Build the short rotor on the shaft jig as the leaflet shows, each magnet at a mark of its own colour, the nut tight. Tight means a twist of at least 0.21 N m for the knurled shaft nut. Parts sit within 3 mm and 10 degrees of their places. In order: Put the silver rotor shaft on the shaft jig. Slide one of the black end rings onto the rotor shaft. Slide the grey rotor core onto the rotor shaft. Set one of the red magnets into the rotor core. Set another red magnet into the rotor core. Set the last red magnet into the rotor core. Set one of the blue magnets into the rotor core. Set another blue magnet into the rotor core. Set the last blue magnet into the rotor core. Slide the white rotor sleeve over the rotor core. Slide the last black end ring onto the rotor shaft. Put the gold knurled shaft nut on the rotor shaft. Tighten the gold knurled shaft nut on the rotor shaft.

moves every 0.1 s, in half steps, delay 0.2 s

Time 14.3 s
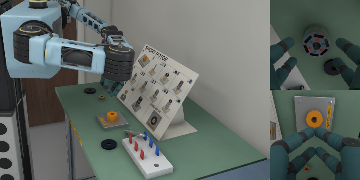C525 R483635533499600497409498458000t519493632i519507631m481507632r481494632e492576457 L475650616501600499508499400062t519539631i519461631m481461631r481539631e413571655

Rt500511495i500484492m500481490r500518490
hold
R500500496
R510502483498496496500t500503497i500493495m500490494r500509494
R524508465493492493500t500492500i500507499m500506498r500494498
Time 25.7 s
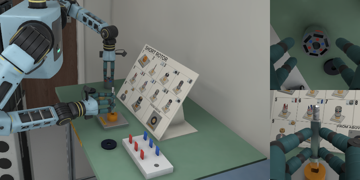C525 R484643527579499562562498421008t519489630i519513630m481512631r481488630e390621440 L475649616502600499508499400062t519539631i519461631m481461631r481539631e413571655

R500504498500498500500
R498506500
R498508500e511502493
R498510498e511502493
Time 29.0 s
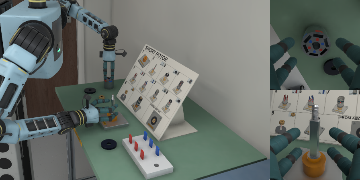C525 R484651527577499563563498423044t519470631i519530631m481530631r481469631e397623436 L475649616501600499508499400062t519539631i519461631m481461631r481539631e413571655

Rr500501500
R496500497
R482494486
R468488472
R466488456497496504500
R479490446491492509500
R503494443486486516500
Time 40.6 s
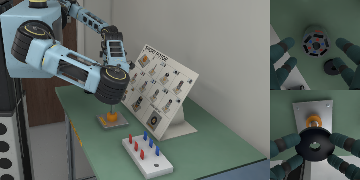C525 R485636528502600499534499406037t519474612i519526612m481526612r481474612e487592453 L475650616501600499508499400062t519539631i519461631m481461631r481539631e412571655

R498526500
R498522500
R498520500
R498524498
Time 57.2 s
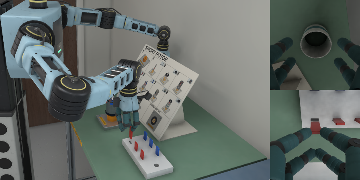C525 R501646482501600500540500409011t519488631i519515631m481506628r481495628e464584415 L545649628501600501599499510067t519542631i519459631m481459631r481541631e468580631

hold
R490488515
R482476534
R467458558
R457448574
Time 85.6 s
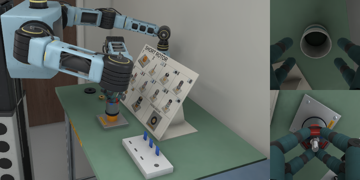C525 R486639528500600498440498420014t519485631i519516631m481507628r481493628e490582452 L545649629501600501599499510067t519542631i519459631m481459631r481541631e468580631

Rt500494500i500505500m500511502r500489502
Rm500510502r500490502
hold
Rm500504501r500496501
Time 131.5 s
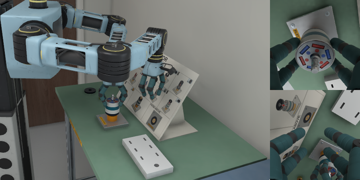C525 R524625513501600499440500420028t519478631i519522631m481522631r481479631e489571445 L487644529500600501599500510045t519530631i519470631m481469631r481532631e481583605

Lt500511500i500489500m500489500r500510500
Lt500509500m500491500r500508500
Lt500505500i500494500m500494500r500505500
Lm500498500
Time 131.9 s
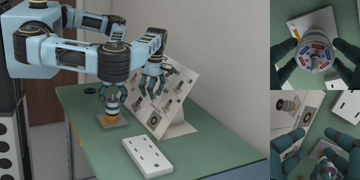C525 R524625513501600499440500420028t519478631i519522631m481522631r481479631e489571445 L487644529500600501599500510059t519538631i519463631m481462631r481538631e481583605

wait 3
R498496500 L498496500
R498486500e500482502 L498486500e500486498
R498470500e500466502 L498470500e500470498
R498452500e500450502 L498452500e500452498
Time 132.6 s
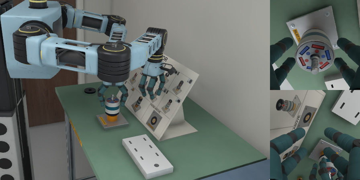C525 R524625513501600499440500420028t519478631i519522631m481522631r481479631e489570445 L487644529500600501599500510066t519541631i519459631m481459631r481541631e481583605

R496440500e500444502 L496440500e502442500
R496436502e500446502 L496438500e502444500
R496442502e500450502 L498442500e500450500
R498444502e500450502 L498444500e500452500
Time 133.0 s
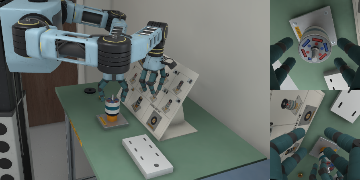C525 R524617513501600499440500420028t519478631i519522631m481522631r481479631e489561445 L487636529500600501600500510066t519541631i519459631m481459631r481541631e481574605

R498450500e500452502 L498450500e500452500
R498452500e500454502 L498454500e500454500
R498454500e500456502 L498454502e500454500
R498454500e500456502 L498456502e500456500
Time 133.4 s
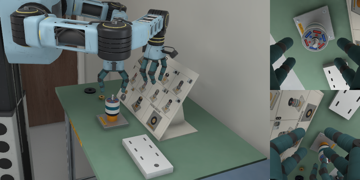C525 R524607513501600499440500420028t519478631i519522631m481522631r481479631e489552445 L487626529500600501599500510066t519541631i519459631m481459631r481541631e481565605

R496458500e500458502 L498458502e500458500
R496460500e500460502 L498460500e500460498
R498460500e500460502 L498460500e500458498
R498464500e500460502 L498464500e498460498
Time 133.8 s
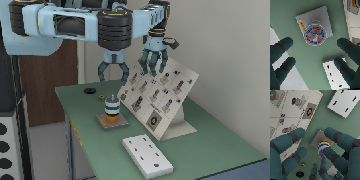C525 R524600513501600499440500420028t519478631i519522631m481522631r481479631e489545445 L487619529500600501599500510066t519541631i519459631m481459631r481541631e481558605

R498476500e500472502 Le498472500
L496490500
hold
hold
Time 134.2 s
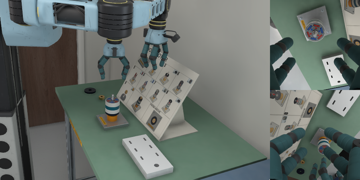C525 R524595513501600499440500420028t519478631i519522631m481522631r481479631e489539445 L487613529500600501599500510066t519541631i519459631m481459631r481541631e481553605

hold
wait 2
Lt500503501i500497501m500498501r500503501
Lt500510502i500490502m500490502r500510502
Lt500515502i500481501m500482501r500519501
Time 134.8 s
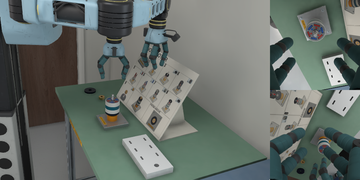C525 R524594513501600499440500420028t519478631i519522631m481522631r481479631e489539445 L487613529500600501599500510067t519542631i519459631m481458631r481541631e481553605

Lt500520500i500479500m500479500r500521500
Lt500515499i500483499m500483499r500516499
Lt500510498r500509498
Li500496499m500496499
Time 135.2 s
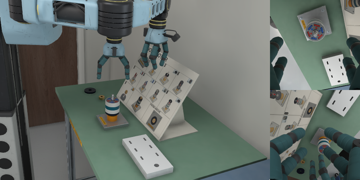C525 R524594513501600499440500420028t519478631i519522631m481522631r481479631e489539445 L487613529500600501599500510109t519562632i519438632m481438632r481562632e481553605

hold
L498500502t500497500i500504500m500503500r500497500
L492508517t500487500i500512500m500512500r500488500
L482520536r500488500
L468538566t500489500i500510500m500510500r500489500
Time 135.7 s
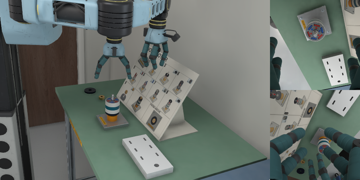C525 R524594513501600499440500420028t519478631i519522631m481522631r481479631e489539445 L487614529500600501600500510108t519562631i519438632m481438632r481562631e481553605

L456554590t500489500i500510499m500510499r500489500
L450566605t500488495i500510499m500510499r500489497
L449568609t500488490i500510496m500510496r500489493
L447570611t500491489i500512488m500512488r500488486
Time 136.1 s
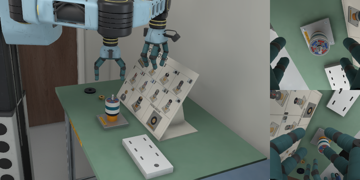C525 R524594513501600499440500420028t519478631i519522631m481522631r481479631e489539445 L481622543501600501599499510078t519546630i519451631m481451631r481548631e475555618

L449568611t500495492i500507491m500507491r500494491
L449566611t500497495i500505491m500505491r500495492
L447562613t500499499i500501500m500501500r500499500e411492581
L447560613t500495498i500507499m500508499r500493498e406486576
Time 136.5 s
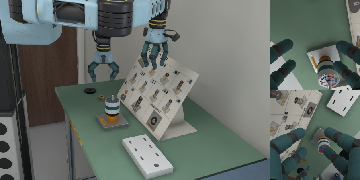C525 R524594513501600499440500420028t519478631i519522631m481522631r481479631e489539445 L472634562500600501599500510058t519536619i519462622m481462622r481537620e461558635

L447560611t500499500i500501500m500501500r500499500e403484566
L447562609t500497499i500506498m500506498r500494498e402486556
L446562607t500495499i500509497m500508497r500492498e405484546
R498500498 L448564605t500495498r500492497e414484535
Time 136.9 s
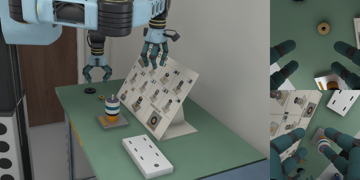C525 R524594514501600499440500420028t519478631i519522631m481522631r481479631e489539445 L463645582500600501600500510052t519534618i519465621m481466621r481533619e444555647

L451564599t500503500i500497497m500497497r500504499e422486525
L461558577e443496515
L474550550i500493499m500493499
L487534524
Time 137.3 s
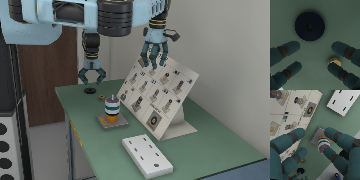C525 R524594514501600499440500420028t519478631i519522631m481522631r481479631e489539445 L455657599500600501600500510049t519533617i519468618m481468618r481531617e430553653

hold
hold
hold
hold
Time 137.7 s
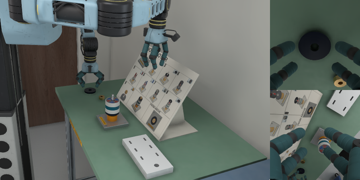C525 R524594514501600499440500420028t519478631i519522631m481522631r481479631e489540445 L454661602500600501600500510054t519535618i519465618m481465618r481534617e429554653

hold
hold
L500498496
hold
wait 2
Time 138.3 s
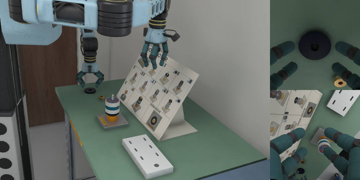C525 R524594514501600499440500420028t519478631i519522631m481522631r481479631e489540445 L454661602500600501599500510054t519535618i519465618m481465618r481534617e429554653

L498518498
L496534498
L496538498
L496530498t500493495i500507495m500507495r500494495
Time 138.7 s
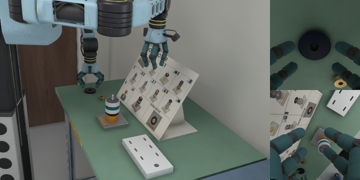C525 R524594514501600499440500420028t519478631i519522631m481522631r481479631e489540445 L454664602500600501599500510054t519535618i519465618m481465618r481534617e430556652

L498522498t500498499i500503499m500504499r500496499
L498516498t500495496i500506496m500506496r500495496
Lt500498499i500503499m500503499r500497499
L498504498t500496498i500506498m500506498r500494498
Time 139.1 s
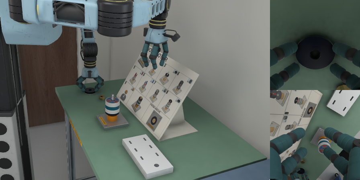C525 R524594514501600499440500420028t519478631i519522631m481522631r481479631e489540445 L453668602500600501599500510046t519531615i519469615m481469615r481530615e433558651

Lm500504499
Lt500496499i500505498m500504498r500495498
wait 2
Lr500497499
hold
Lt500497498i500505498m500502499r500497499
L498498498
L498492498
L498480498t500497498i500505498m500504498r500496498
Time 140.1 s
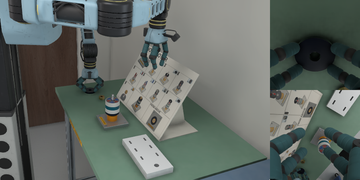C525 R524594514501600499440500420028t519478631i519522631m481522631r481479631e489540445 L453669602500600501599500510039t519528613i519473613m481474612r481526612e433558651

L498464498t500496498i500506497r500495497
L498456500m500506497r500494497
L498458498i500507496
L500468498t500496498m500507497
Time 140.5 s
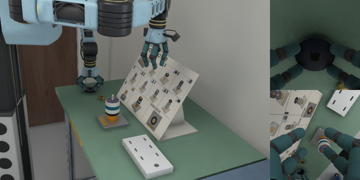C525 R524594514501600499440500420028t519478631i519522631m481522631r481479631e489540445 L453665602500600501600500510037t519527612i519473613m481474612r481526612e430556652

L500482498
hold
hold
hold
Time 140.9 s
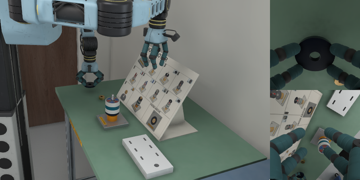C525 R524594514501600499440500420028t519478631i519522631m481522631r481479631e489540445 L453660602500600501600500510037t519527612i519473612m481474612r481526612e428554653

L508490479
L519478457
L533462425
L543452404e579524468
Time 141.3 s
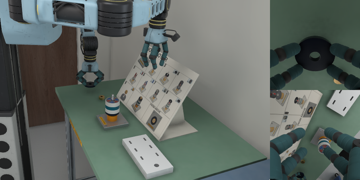C525 R524594514501600499440500420028t519478631i519522631m481522631r481479631e489540445 L455658599500600501599500510037t519527612i519473612m481474612r481526612e430555652

L547446388
L550444383
L548442381
L548440381500500500500
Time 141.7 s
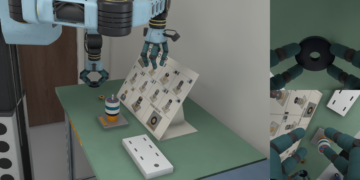C525 R524594514501600499440500420028t519478631i519522631m481522631r481479631e489540445 L463650582500600501599500510037t519527612i519473612m481474612r481526612e444559646

L548438379e601514417
L550436379
L552438379500500500500
L552440379
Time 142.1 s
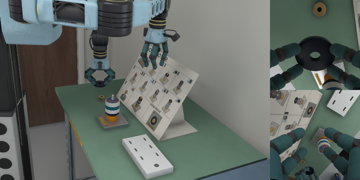C525 R524594514501600499440500420028t519478631i519522631m481522631r481479631e489539445 L472639561500600502599500510037t519527611i519474612m481475612r481526612e461562633

L552450377
L552460379
L547482392
L540502411
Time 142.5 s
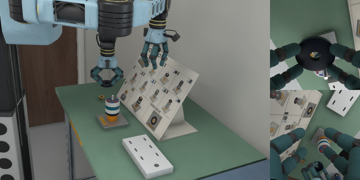C525 R524594513501600499440500420028t519478631i519522631m481522631r481479631e489539445 L482631540499600502599500510037t519526611i519474612m481475612r481526612e474563614

L526520445
L513528474
L503522496t500496499i500507498m500507496r500493496
hold
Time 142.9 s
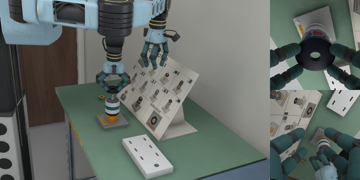C525 R524594513501600499440500420028t519478631i519522631m481522631r481479631e489539445 L487632528499600502599501510037t519527611i519474612m481475612r481526612e477565602

hold
hold
L498500500
hold
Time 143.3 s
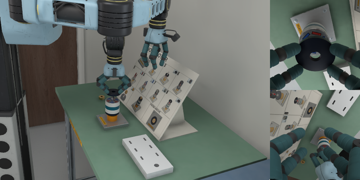C525 R524594513501600499440500420028t519478631i519522631m481522631r481479631e489539445 L488634528500600502599500510037t519527612i519474612m481475612r481526612e477566602

hold
hold
L496500502
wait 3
L496506502502500502500
L495514505504500502500
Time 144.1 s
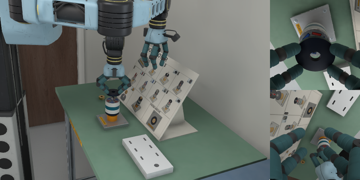C525 R524594513501600499440500420028t519478631i519522631m481522631r481479631e489539445 L487634528500600502599500510037t519527612i519474612m481474612r481526611e477566602

L492524503
L494526503
L496524500502500500500
L498520502
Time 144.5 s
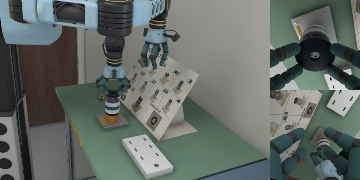C525 R524594513501600499440500420028t519478631i519522631m481522631r481479631e489539445 L487637528499600504599501510037t519527612i519474612m481474612r481526611e477567601

L498518500
L498516500t500497499i500505498m500505498r500495498
Lt500499499i500502499m500502499r500498499
Lt500501501i500499501m500499501r500501501
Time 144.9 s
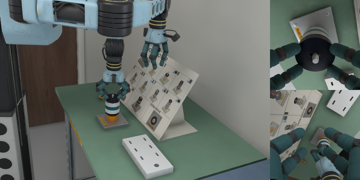C525 R524594513501600499440500420028t519478631i519522631m481522631r481479631e489539445 L487641528499600504599501510037t519527612i519474612m481474612r481526611e476569600

Lt500504504i500495504m500497503r500503503
Lt500507506i500492507m500493506r500507506
Lt500509507i500490507m500489508r500511508
Lt500507505m500491506
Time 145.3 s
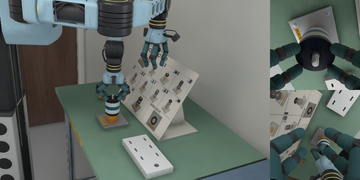C525 R524594513501600499440500420028t519478631i519522631m481522631r481479631e489539445 L487642528499600504599501510042t519529614i519471614m481473613r481528613e476569600

hold
hold
Li500499500
Li500499500m500499500
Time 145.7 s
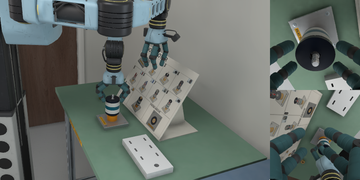C525 R524594513501600499440500420028t519478631i519522631m481522631r481479631e489539445 L487642528499600504599501510059t519538620i519462620m481462620r481538620e476569600

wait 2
Lt500502501i500498501m500498501r500501501
Lt500508506i500491506m500491506r500508506
Lt500518510i500482510m500482510r500518510
Lt500522509i500476509m500476509r500524509
Lt500518505i500480506m500480506r500521506
hold
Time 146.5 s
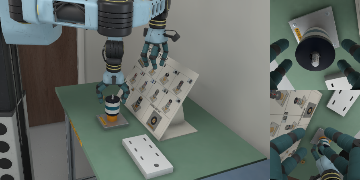C525 R524594513501600499440500420028t519478631i519522631m481522631r481479631e489539445 L487642528499600504599501510092t519555630i519447629m481447629r481553629e476569600

Lt500505500
Li500498500m500498500
hold
L498488502e506488501
L498468502
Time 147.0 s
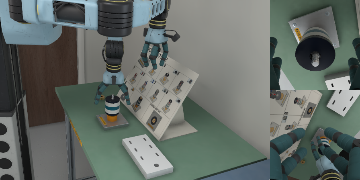C525 R524594513501600499440500420028t519478631i519522631m481522631r481479631e489539445 L487642528499600504599501510112t519566631i519434631m481434631r481566631e476569600

L493444513t500488500i500512500m500512500r500488500
L488426532
L479432561498500498500t500489500i500511500m500511500
L471456590t500489499i500510499m500510499r500490499
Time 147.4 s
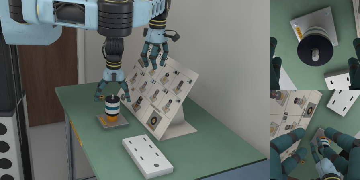C525 R524594513501600499440500420028t519478631i519522631m481522631r481479631e489540445 L486636529499600504599500510105t519560632i519439632m481439632r481561632e477565603

L463488611496500498500t500489500i500510500m500511500r500490500
L460510620t500488500i500511500m500511500r500489500
L461534613t500488500i500511500m500512500r500489500
L464558603t500488500i500511500m500511500r500489500
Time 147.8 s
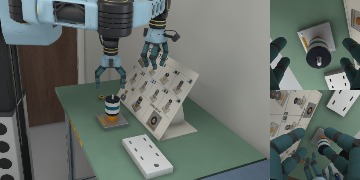C525 R524594513501600499440500420028t519478631i519522631m481522631r481479631e489540445 L482629545501600502599499510078t519546631i519452631m481452631r481549631e471561622

L467578593t500489500i500511500m500511500r500489500
L470590586t500495500i500510500m500510500r500489500
L471592580t500497500i500505500m500505500r500495500e447510543
L473588576i500504500m500504500r500495500e454508534
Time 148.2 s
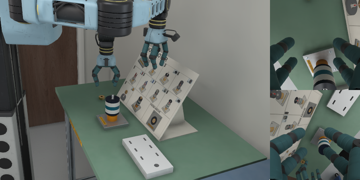C525 R524594513501600499440500420028t519478631i519522631m481522631r481479631e489540445 L476639562500600501599499510052t519532631i519464632m481465631r481536632e459562635

L477576561t500495499i500505499m500505499r500495499
L481560545t500499500i500501500m500501500r500499500
L489540524i500501500r500499500
Lm500499500
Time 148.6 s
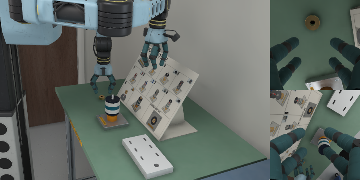C525 R524594514501600499440500420028t519478631i519522631m481522631r481479631e489540445 L472654575500600502599500510043t519529631i519470631m481470631r481530631e452564640

L498506502
hold
hold
hold
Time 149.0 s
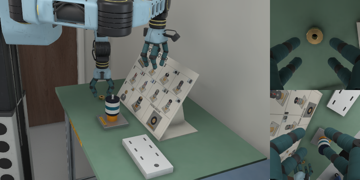C525 R524594513501600499440500420028t519478631i519522631m481522631r481479631e489540445 L471658577500600502599499510044t519530631i519470631m481470631r481530631e451565640

hold
L498498498
L498498496
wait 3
L498508500500502500500t500499500i500502500m500501500r500498500
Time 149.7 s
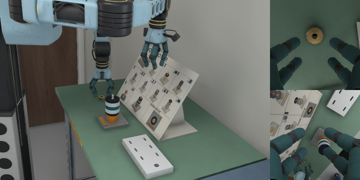C525 R524594513501600499440500420028t519478631i519522631m481522631r481479631e489540445 L471658577500600502599499510044t519530631i519470631m481470631r481530631e452565640

L498518500500506500500t500496499i500507499m500507499r500493499
L496526498t500499500i500501500m500501500r500499500
L496528498500504500500t500496499i500506499m500506499r500494499
L496526498t500500501i500499500m500499500r500501500
L498522500
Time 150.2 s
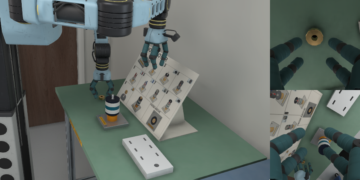C525 R524594513501600499440500420028t519478631i519522631m481522631r481479631e489540445 L471661577500600502600500508038t519527631i519473631m481473631r481527631e452567638

L498514500
hold
hold
Lt500493499i500506500m500505500r500494500
